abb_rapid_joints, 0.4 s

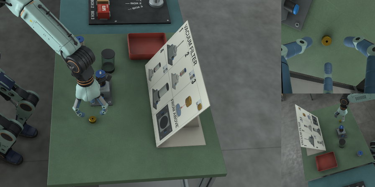R joints 16 38 72 3 53 52, 597 -175 77, 13 -4 -99, 35 -93 8, 67, tips 0 -41 146, 36 21 146, -36 21 146. Torso joints 219. Camera 925 -907 1201, -12 60 -79, 96 28 6
MoveAbsJ [16.0,38.4,71.7,3.5,52.5,51.6], vmax, fine, tool0;
g_MoveTo 67.0;
Set_thumb [0.0,-41.5,146.2];
Set_index [36.0,20.6,145.9];
Set_middle [-35.9,20.8,146.2];
Set_torso [218.7];

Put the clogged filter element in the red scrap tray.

MoveAbsJ [11.8,23.8,88.3,0.5,37.7,64.9], vmax, fine, tool0;
g_MoveTo 68.2;
Set_thumb [0.0,-41.7,146.2];
Set_index [36.5,20.7,145.9];
Set_middle [-36.2,20.9,146.1];
